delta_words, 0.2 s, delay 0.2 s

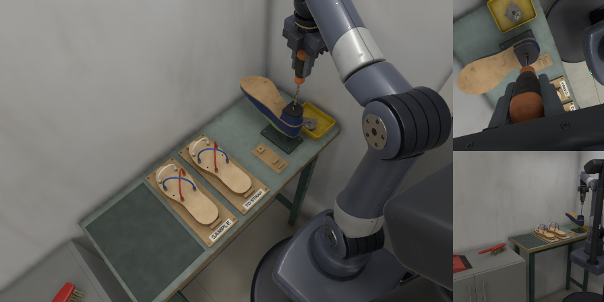R 153 552 614, 0 100 -1, 58 -1 -82, 29. Base. Camera 884, -6 83 55, 100 7 0

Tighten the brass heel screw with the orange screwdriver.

R down 2 cw 8 close 29 B500500500
